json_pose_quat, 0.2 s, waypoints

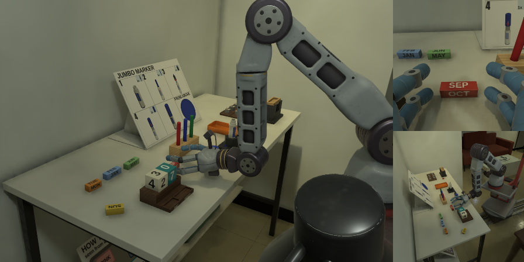R 852 -147 49, 86 -43 -26, -45 -89 -1, 71, tips 19 -44 147, 18 44 147, -18 44 147, -18 -44 146. Base. Camera 780 825 536, 2 -93 -37, -100 -4 5
{"arm": {"position": [0.852, -0.147, 0.049], "rotation": [0.138, 0.771, -0.185, 0.593], "gripper": 0.071, "thumb": [0.019, -0.044, 0.147], "index": [0.018, 0.044, 0.147], "middle": [-0.018, 0.044, 0.147], "ring": [-0.018, -0.044, 0.146]}, "base": [0.000, 0.000, 0.000]}

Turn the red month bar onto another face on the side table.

{"arm": {"position": [0.857, -0.149, 0.045], "thumb": [0.019, -0.043, 0.147], "middle": [-0.018, 0.043, 0.146]}}
